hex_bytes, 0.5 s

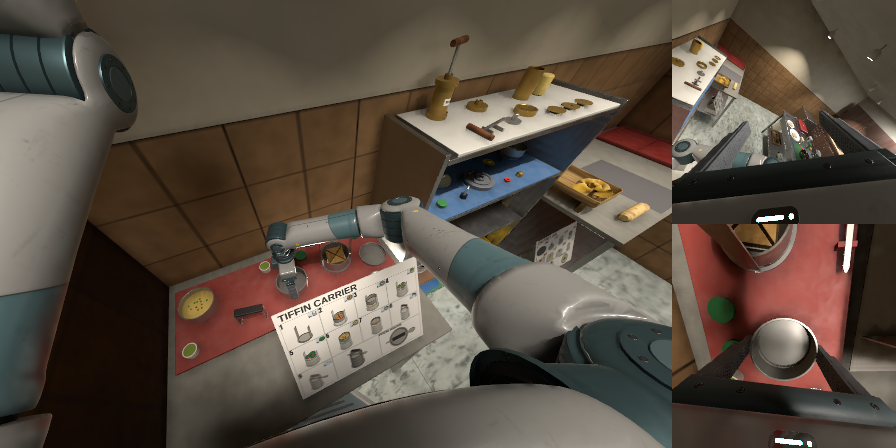R -160 759 398, 0 100 1, 25 0 -97, 113. L 10 -184 219, 97 24 2, 21 -77 -60, 128. Head -15 48. Camera 807, 0 74 67, 100 0 0

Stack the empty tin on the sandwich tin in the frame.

7EF8154FB7F17FB7F1300800800800800800800000800800
